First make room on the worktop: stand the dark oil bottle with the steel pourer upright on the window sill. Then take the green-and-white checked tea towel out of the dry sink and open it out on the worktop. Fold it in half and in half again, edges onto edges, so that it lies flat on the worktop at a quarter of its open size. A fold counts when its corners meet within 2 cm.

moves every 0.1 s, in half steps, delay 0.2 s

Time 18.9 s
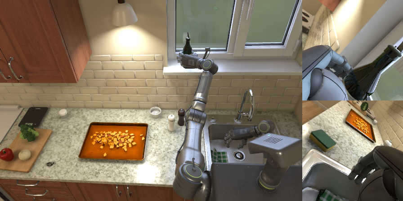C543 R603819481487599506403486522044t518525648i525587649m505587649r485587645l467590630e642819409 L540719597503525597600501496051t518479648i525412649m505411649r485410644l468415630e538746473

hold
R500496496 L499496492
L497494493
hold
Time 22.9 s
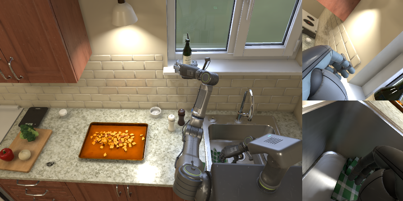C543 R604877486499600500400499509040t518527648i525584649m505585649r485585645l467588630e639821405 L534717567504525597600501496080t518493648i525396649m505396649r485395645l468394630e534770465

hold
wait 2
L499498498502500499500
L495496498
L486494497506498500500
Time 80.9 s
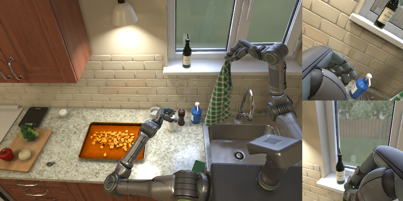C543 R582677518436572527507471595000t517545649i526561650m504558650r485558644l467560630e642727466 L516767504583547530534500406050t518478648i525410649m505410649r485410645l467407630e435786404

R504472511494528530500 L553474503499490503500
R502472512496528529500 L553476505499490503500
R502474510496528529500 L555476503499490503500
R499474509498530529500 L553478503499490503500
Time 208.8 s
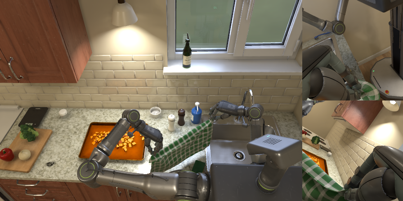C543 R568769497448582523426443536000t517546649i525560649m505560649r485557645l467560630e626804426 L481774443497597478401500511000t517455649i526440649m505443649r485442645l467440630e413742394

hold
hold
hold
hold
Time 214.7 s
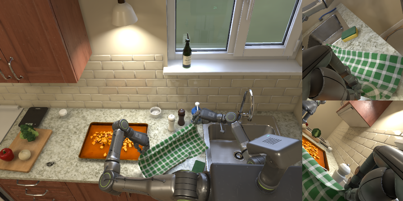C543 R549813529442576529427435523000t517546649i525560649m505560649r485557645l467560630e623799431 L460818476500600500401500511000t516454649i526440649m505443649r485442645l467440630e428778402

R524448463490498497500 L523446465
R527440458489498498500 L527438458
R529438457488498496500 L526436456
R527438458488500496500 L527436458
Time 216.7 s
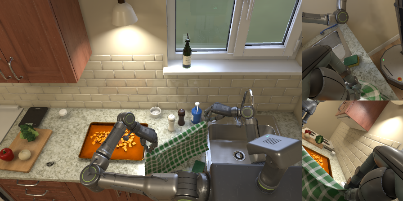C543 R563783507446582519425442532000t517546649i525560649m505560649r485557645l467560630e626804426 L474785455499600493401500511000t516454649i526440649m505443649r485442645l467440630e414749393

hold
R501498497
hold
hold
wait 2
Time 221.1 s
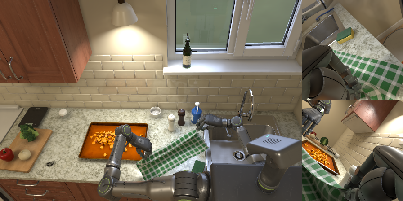C543 R556820517435574519428432518000t517546649i525560649m505560649r485557645l467560630e629806425 L465825468499600500401499511000t516454649i526440649m505443649r485442645l467440630e427781393

R524542461498488505500 L517532472
R523542464500488506500 L515532473
R523540465500488506500 L515532473
R522538468500490504500 L515528473
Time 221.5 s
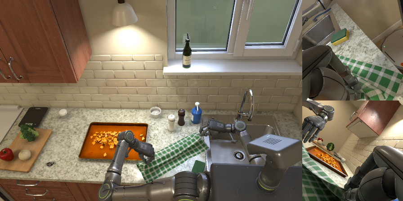C543 R560827510432572513430430514000t517546649i525560649m505560649r485557645l467560630e632809422 L468830463500600500401499511000t516454649i526440649m505443649r485442645l467440630e428785388

R519532471501492504500 L514524475
R514520480 L509514484
L505506492
hold
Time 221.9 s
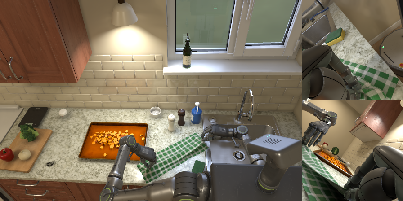C543 R563833505429570510431428510000t517546649i525560649m505560649r485557645l467560630e635811420 L470835459500600500401500511000t516454649i526440649m505443649r485442645l467440630e429788384

R501498497
hold
hold
hold
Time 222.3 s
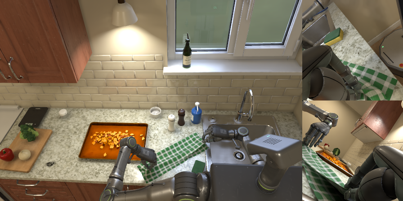C543 R563834505429570509431428509000t517546649i525560649m505560649r485557645l467560630e635811419 L470836458500600500401500511000t516454649i526440649m505443649r485442645l467440630e430788384

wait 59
R506504493499498498500 L505504490499502498500
R509508490 L510512481499504496500
R514514486499496496500 L513518473498508494500
R513516484499496496500 L515520471500508494500
R513516484500496496500 L515518471500508494500
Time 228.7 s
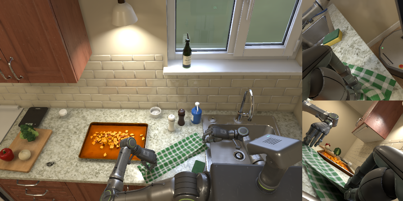C543 R564835504429570508430429509000t517546649i525560649m505560649r485557645l467560630e635812419 L471838456501600499401501513000t516454649i526440649m505443649r485442645l467440630e430789383

R512514487500496496500 L513516473500508494500
R509508490 L510510481
hold
hold
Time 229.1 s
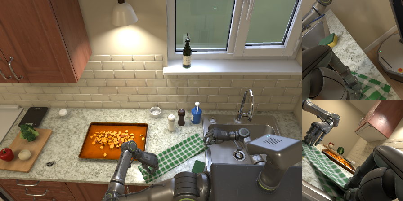C543 R566838502431572507428431507000t517546649i525560649m505560649r485557645l467560630e636812418 L474841452505600499402505517000t516454649i526440649m505443649r485442645l467440630e431791380

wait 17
R503498497
hold
hold
hold
R501498497
hold
hold
hold
hold
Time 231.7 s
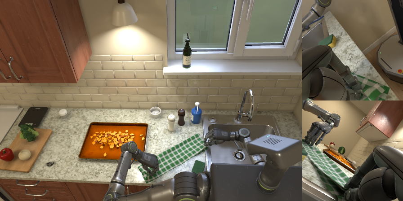C543 R566839501431572507428431507000t517546649i525560649m505560649r485557645l467560630e636812418 L474841452505600499402505518000t516454649i526440649m505443649r485442645l467440630e431792380

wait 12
Rt502514496i500495499m500499500r500502500l500502500 L501502497
R503496497t502502498i500506501m500509501r500509501l497510501 L501506497
R504494499t501487499i500518501m500520501r499521501l499521501 L501508497
R506492500t501479499i500521500m500517500r500527501l500522500 L503506497
R510492503t500481500i500517500m500514500r501518500l502515499
R512492504i500509499m500508500r501508499l502509499
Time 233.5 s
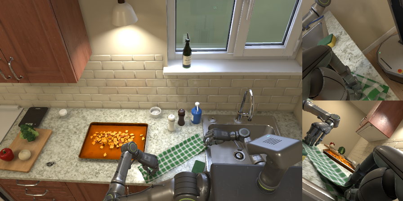C543 R566838501431572507428431507014t518541648i525571650m505574650r484572646l465575631e636812418 L474842452505600499402505518000t516454649i526440649m505443649r485442645l467440630e432793380

R517492506m500505500
R523492509
R530490510
R534490511
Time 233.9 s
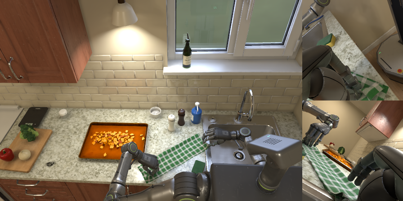C543 R568837502431572507428431507039t518527648i525584649m505584649r485585645l467588630e638812420 L474843452505600499402505518000t516454649i526440649m505443648r485442645l467440630e432793380

R538488509
R539488507
R539486496
R541486484500502500500
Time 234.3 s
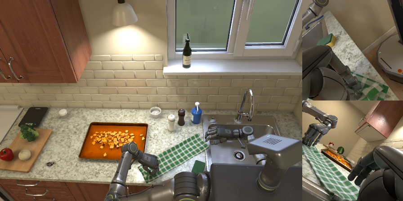C543 R574836505431572507428431507040t518526648i525584649m505584649r485585645l467588630e642811421 L474843452505600499402505518000t516454649i526440649m505443648r485442645l467440630e432793380

R548484469500504500500
R556482457500506500500
R562480444499508498500
R564480433499510496500
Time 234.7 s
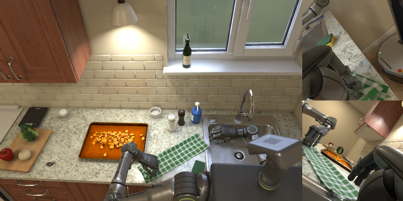C543 R581834502431572508428431508040t518526648i525584649m505584649r485585645l467588630e647815416 L474843452505600499402505518000t516454649i526440649m505443648r485442645l467440630e432793380

R564480422497512493500
R563482414496514491500
R561482413498516490500
R556484417498514490500
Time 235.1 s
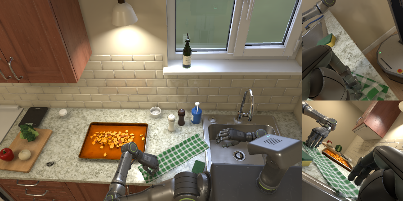C543 R591831492434575511427433513040t518526648i525584649m505584649r485585645l467588630e652823402 L474843452505600499402505518000t516454649i526440649m505443648r485442645l467440630e432793380

R545486434497510493500
R535490450498508494500
R521494471
hold
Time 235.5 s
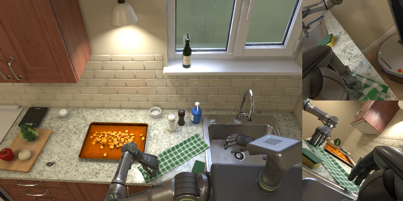C543 R600828479440578516424438520040t518526648i525584649m505584649r485585645l467588630e656828389 L474843452505600499402505518000t516454649i526440649m505443648r485442645l467440630e432793380

hold
hold
hold
hold
hold
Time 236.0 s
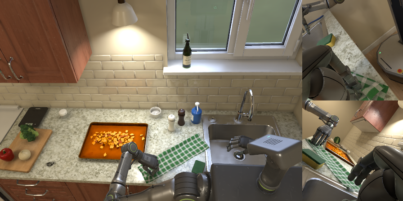C543 R602828477441579516424438521040t518526648i525584649m505584649r485585645l467588630e657828388 L474843452505600499402505518000t516454649i526440649m505443649r485442645l467440630e432793380

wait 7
L499500498t503493497i499502499m499496500r499496500l499496501
Lt502506499i500488501m499485501r499483501l498489501
L496500500t502518500i500479501m499473503r500479500l500476500
L496498500t502520500i500478499m500481500r500479500
L494498500t501519500i500480498m500487499r501487499l502489499
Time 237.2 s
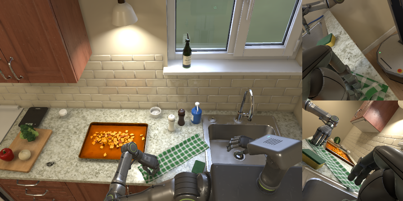C543 R602828477441579516424438521040t518526648i525584649m505584649r485585645l467588630e657828388 L473843452505600499402505518011t517459648i525432650m504428650r484428645l465428631e432793380

L494498500t501513500i500490499m500494499l501494499
L493500498t501509500i500497500m500497500l501496500
L493500498t500506500i500502501
L493500498t500497500i500499500r500502500l500501500
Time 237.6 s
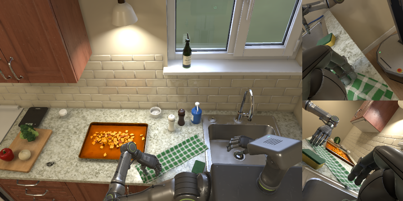C543 R602828477441579516424438521040t518526648i525584649m505584649r485585645l467588630e657828388 L472843452505600499402505518045t518477647i525413649m504415649r485415645l467414630e432792380

L493500498t500490500i500501500m500502500r500504500l500504500
L494500500t500486499i500502499m500503499
L494500500
L496500500r500502500l500501500
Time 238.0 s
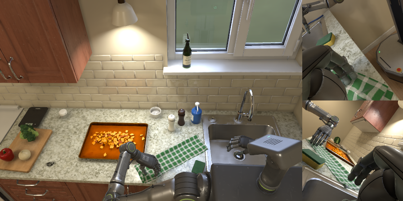C543 R602828477441579516424438521040t518526648i525584649m505584649r485585645l467588630e657828388 L471843452505600499402505518036t518469647i525415649m504417649r485418645l467416630e431791380

L496500500t500500501m500501500l500502500
L495498498t500502501i500500501r500502500
Lt500503501m500501501l500502500
L497500499r500502500l500502500
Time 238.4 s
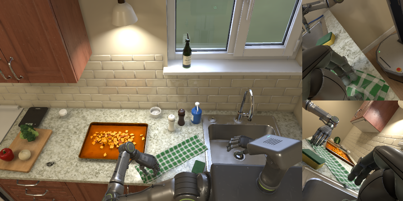C543 R602828477441579516424438521040t518526648i525584649m505584649r485585645l467588630e657828388 L470843453505600499402505518028t518463647i525416649m504418648r485420644l467418630e431791380

hold
Lt500503501m500501500r500502500l500502500
hold
hold
L501484497i500501500m500501500
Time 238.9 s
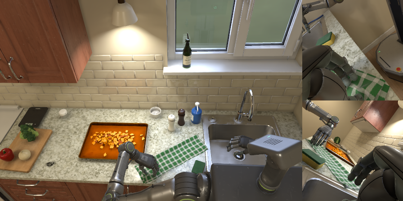C543 R602828477441579516424438521040t518526648i525584649m505584649r485585645l467588630e657828388 L469843453505600499402505518029t518464647i525416649m505420649r485423644l467421630e431791380

L499472498500496500500
L497464499501488502500r500501500l500501500
L496466500501478502500t500506500m500496500r500493500l500493500
L492472501501466502500t500507500i500498500m500495500r500492500l500491500
L490478502501458502500t500505500
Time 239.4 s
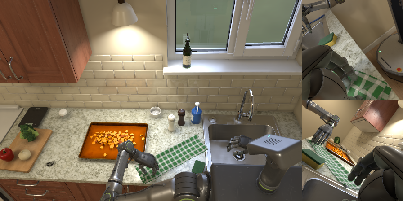C543 R602828477441579516424438521040t518526648i525584649m505584649r485585645l467588630e657828388 L469839453505600499401505514031t518467648i525417649m505420649r485423644l467421630e428787379

L487484501499454503500
L490486502499454503500
L490488502501454502500
L490488502501454504500
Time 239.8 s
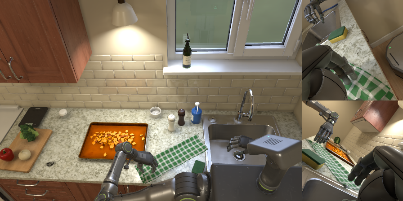C543 R602828477441579516424438521040t518526648i525584649m505584649r485585645l467588630e657828388 L467836453503600499400503491040t518473648i525415649m505415649r485415644l467412630e423779373

L488490502501452504500
L488490502501454504500
L490492502501458502500
L492492501501462502500
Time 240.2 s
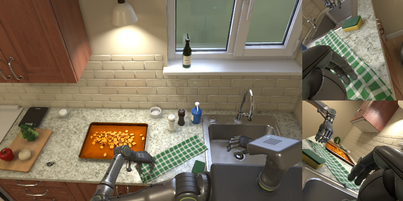C543 R602828477441579516424438521040t518526648i525584649m505584649r485585645l467588630e657828388 L465834454501600500407501465040t518473648i525415649m505415649r485415644l467412630e419773367

L494494500501470502500
L496494500501478502500
hold
hold
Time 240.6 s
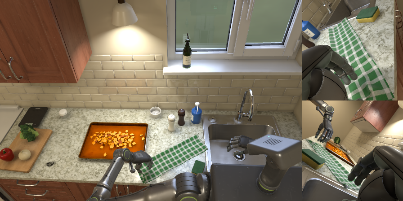C543 R602828477441579516424438521040t518526648i525584649m505584649r485585645l467588630e657828388 L463834455500600500416500446040t518473648i525415649m505415649r485415644l467412630e417768364

hold
hold
L500498496500494500500
L499498496501488502500
L497500497503478501500
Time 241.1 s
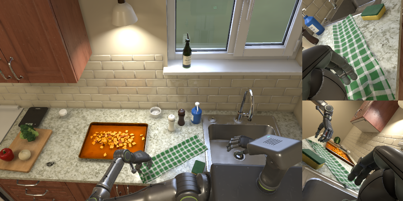C543 R602828477441579516424438521040t518526648i525584649m505584649r485585645l467588630e657828388 L463833455500600500418500443040t518473648i525415649m505415649r485415644l467412630e416768363

L497500497503470501500
L494500496503460501500
L494500496503456503500
L494502496503452503500
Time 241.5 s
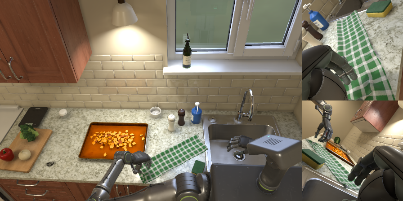C543 R602828477441579516424438521040t518526648i525584649m505584649r485585645l467588630e657828388 L462834455499600500426500433040t518473648i525415649m505415649r485415644l467412630e416765360

L494502496505452502500
L494502496505452502500
L492500497505452502500
L493502498503450503500
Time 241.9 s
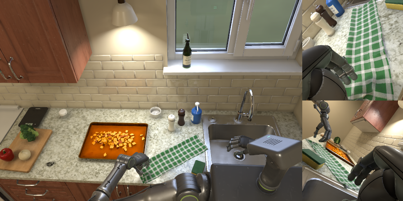C543 R602828477441579516424438521040t518526648i525584649m505584649r485585645l467588630e657828388 L460834455498600501447500415040t518473648i525415649m505415649r485415644l467412630e415764355

L493502498503450503500
L495502498503450503500
L494500496503452503500
L494500496503452503500
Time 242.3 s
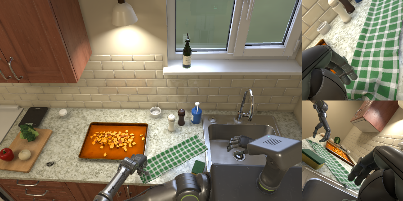C543 R602828477441579516424438521040t518526648i525584649m505584649r485585645l467588630e657828388 L459835455496600502473501404040t518473648i525415649m505415649r485415644l467412630e417768352

L492502497503452503500
L493504498503452503500
L493506498503452503500
L495506498503454503500
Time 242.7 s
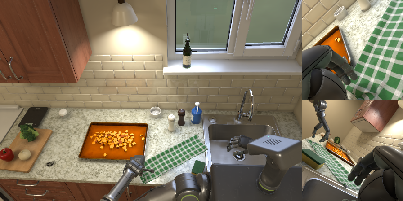C543 R602828477441579516424438521040t518526648i525584649m505584649r485585645l467588630e657828388 L457836454494600503500503400040t518473648i525415649m505415649r485415644l467412630e421776350

L495510498503460503500
L499516496501472504500
L499522496501482502500
L501518497
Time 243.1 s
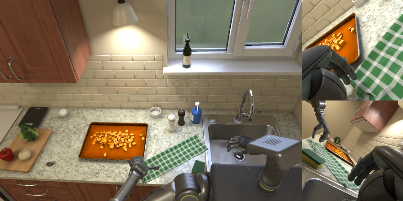C543 R602828477441579516424439521040t518526648i525584649m505584649r485585645l467588630e657828388 L456837454493600503525505403040t518473648i525415649m505415649r485415644l467412630e428787350

L501510497
hold
hold
hold
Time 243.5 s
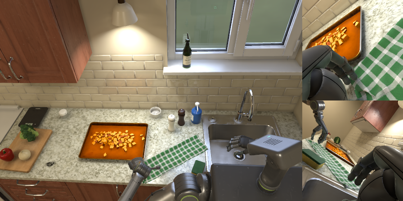C543 R602828477441579516424439521040t518526648i525584649m505584649r485585645l467588630e657828388 L455840454492600503531505405040t518473648i525415649m505415649r485415644l467412630e431791349

L501500497501500502500
L499502498503500501500
L497506497
L497508497503500501500
L499510496503500501500
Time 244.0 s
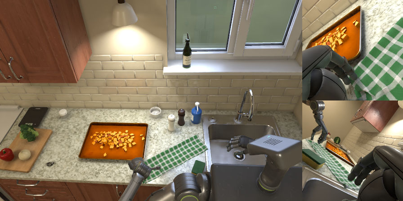C543 R602828477441579516424438521040t518526648i525584649m505584649r485585645l467588630e657828388 L455841454491600503531506405040t518473648i525415649m505415649r485415644l467412630e431791349

L499510498
L501510497
L502510499
L501498497
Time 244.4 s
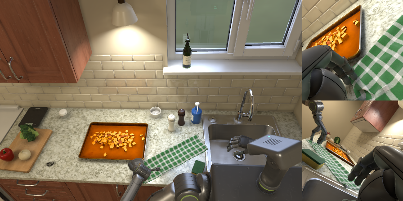C543 R602828477441579516424438521040t518526648i525584649m505584649r485585645l467588630e657828388 L455842454491600504531507405040t518473648i525415649m505415649r485415644l467412630e432792347

hold
hold
hold
hold
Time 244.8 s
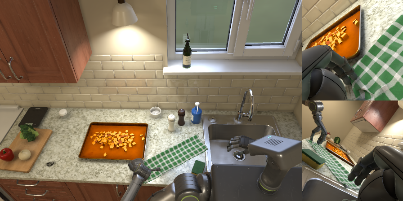C543 R602828477441579516424438521040t518526648i525584649m505584649r485585645l467588630e657828388 L455842454491600504531507405040t518473648i525415649m505415649r485415644l467412630e432792348

hold
L500498500t501504501i500497500m500497500r500497500l500497500
L499500503t501508501i500494500m500494500r500493500l500494500
L500502504t501510500i500494500m500494500r500493500l500494500
L500504504t500510500
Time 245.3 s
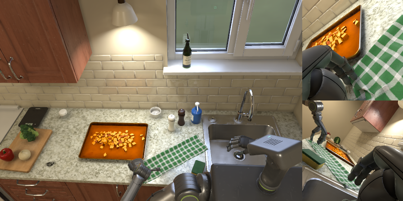C543 R602828477441579516424438521040t518526648i525584649m505584649r485585645l467588630e657828388 L455842454491599504531507405043t518474648i525413649m504414649r485413645l467410630e432792348

L500502504t500509500
L499502503
hold
L500500500
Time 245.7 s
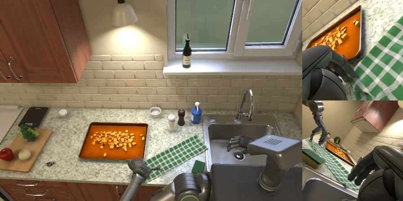C543 R602828477441579516424438521040t518526648i525584649m505584649r485585645l467588630e657828388 L454842456491600504531507405055t518481648i525409649m504409649r485408644l467406630e432792349

hold
Lt501503500
Lt501502500
Lt501501500
Lt501502500
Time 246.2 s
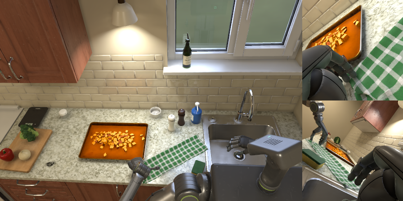C543 R602828477441579516424438521040t518526648i525584649m505584649r485585645l467588630e657828388 L454842456491600504531507405057t518483648i525409649m504409649r485408644l467406630e432792349

Lt500496500i500502500m500501500r500504500l500504500
Lt500491500i500505500m500502500r500506500l500506500
L501502497497500499500t500490499i500505499m500503499r500506500
L500504500493500498500m500503500r500505500l500504500
L500504500490500497500t501497500i500502500m500503500r500504500l500504500
L501500502t500500501r500503500
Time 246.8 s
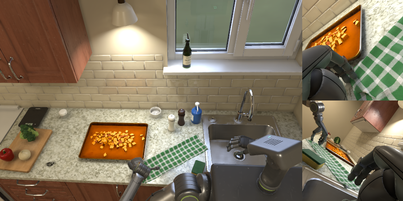C543 R602828477441579516424438521040t518526648i525584649m505584649r485585645l467588630e657828388 L454843456492600503531505405044t518474647i525414648m504412648r485414645l467412630e432792350

Lr500502500l501503500
Li500501500m500502500r500503500l501503500
hold
Li500501500r500502500l500502500
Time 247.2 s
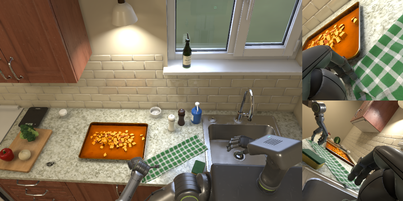C543 R602828477441579516424438521040t518526648i525584649m505584649r485585645l467588630e657828388 L454843456493600499531502405042t517475648i525415649m505414649r485418644l467416630e431792352

Lm500501500r500502500
Ll500501500
Lr499500500
L500500500t500504500i500495500m500495500r500493501l500493501
L501500502t500510500i500489500m500489500r500486501l500485500
L500500504t500512500i500487500m500487500r500483500l501486499
L500500504t501511500i500489500r500487499l500489499
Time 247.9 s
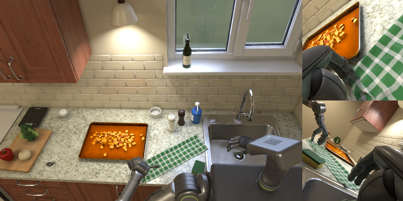C543 R602828477441579516424438521040t518526648i525584649m505584649r485585645l467588630e657828388 L454843456493600499531502405045t517476648i525413649m505413649r485417645l467414631e431792352

L500500504t501509500i500492500l500494500
Lt501507500
Lt501506500l500499500
hold
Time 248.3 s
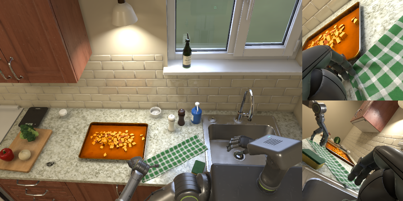C543 R602828477441579516424438521040t518526648i525584649m505584649r485585645l467588630e657828388 L454843458493600499531502405067t518486648i525400649m505402649r485401644l467399630e432792353

hold
Li500500501m500499501
hold
Li500501500
Lt500501500i500498500
L501496497t500495500i500501499m500501499r500504500l500504500
L501486497t500490500i500503500m500503499r500505500l500505500
L501474497t500489500i500505500
